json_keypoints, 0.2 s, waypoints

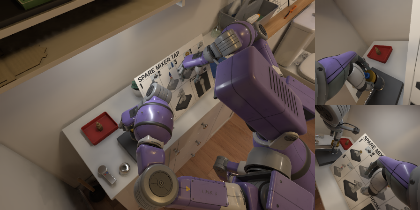R 447 -157 216, 0 0 -100, 99 14 0, 38, tips 15 20 125, 24 73 125, 6 73 126, -10 41 66. L 580 103 122, 0 0 -100, -79 -61 0, 35, tips 15 -21 124, 24 -71 125, 6 -71 124, -10 -40 63. Camera 308 401 825, 27 -51 -82, -89 -45 -2
{"right": {"points": [446.8, -157.8, 335.6, 418.0, -161.5, 215.6, 475.7, -153.4, 215.7], "thumb": [15.1, 20.0, 124.7], "index": [24.1, 73.3, 125.2], "middle": [6.0, 73.1, 125.6], "ring": [-9.8, 40.5, 65.7]}, "left": {"points": [580.4, 102.6, 241.6, 558.4, 85.8, 121.6, 602.1, 119.5, 121.6], "thumb": [14.7, -20.6, 124.1], "index": [23.8, -70.7, 125.0], "middle": [5.7, -70.8, 124.0], "ring": [-10.4, -40.4, 62.7]}}

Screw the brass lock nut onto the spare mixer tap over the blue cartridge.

{"right": {"points": [447.2, -157.1, 335.5, 418.4, -160.9, 215.5, 476.0, -152.9, 215.5], "thumb": [15.2, 19.6, 123.8], "ring": [-9.9, 40.5, 65.8]}, "left": {"points": [581.6, 103.4, 240.8, 561.4, 100.8, 120.8, 601.2, 106.3, 120.7], "thumb": [16.7, -41.6, 119.5], "index": [22.6, -58.8, 121.9], "middle": [5.7, -62.8, 122.6], "ring": [-10.4, -40.4, 60.4]}}
